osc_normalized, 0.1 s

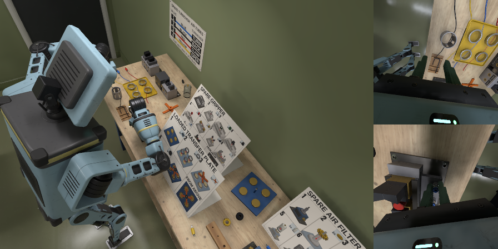R 391 20 42, 1 0 -100, -99 -16 -1, 15. L 401 325 172, 1 0 -100, 98 -21 1, 41. Base. Camera -39 -719 1170, 45 42 -79, 73 -68 6

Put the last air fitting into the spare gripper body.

[0.000, 0.000, 0.000, 0.000, 0.000, 0.007, 0.55, 0.000, 0.000, 0.000, 0.000, 0.000, 0.000, 0.25, 0.000, 0.000, 0.000]
